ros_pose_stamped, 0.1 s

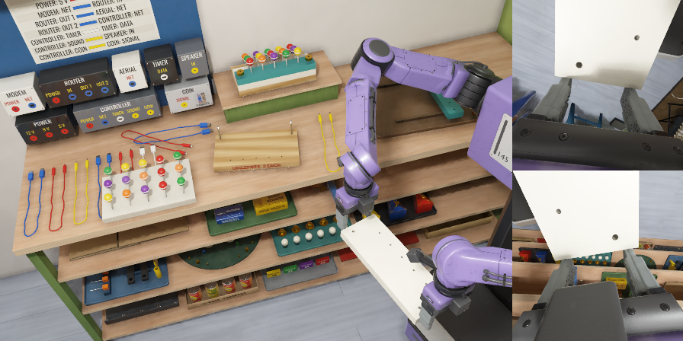R 522 -151 138, 0 -2 -100, 100 0 0, 67. L 521 157 137, 0 1 -100, -100 0 0, 67. Base. Camera 1027 447 1159, -27 -63 -73, -87 48 -9
right_pose: {position: {x: 0.5216, y: -0.1511, z: 0.1383}, orientation: {x: 0.708, y: 0.706, z: -0.009, w: 0.008}}
right_gripper: {position: 0.0670}
left_pose: {position: {x: 0.5213, y: 0.1566, z: 0.1369}, orientation: {x: -0.707, y: 0.707, z: 0.006, w: 0.005}}
left_gripper: {position: 0.0671}
base: {forward: 0.0000, left: 0.0000, turn_left: 0.000}

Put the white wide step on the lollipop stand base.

right_pose: {position: {x: 0.5201, y: -0.1441, z: 0.1401}, orientation: {x: 0.706, y: 0.708, z: 0.000, w: 0.000}}
right_gripper: {position: 0.0660}
left_pose: {position: {x: 0.5201, y: 0.1478, z: 0.1397}, orientation: {x: -0.707, y: 0.707, z: -0.001, w: -0.001}}
left_gripper: {position: 0.0660}
base: {forward: 0.0000, left: 0.0000, turn_left: 0.037}
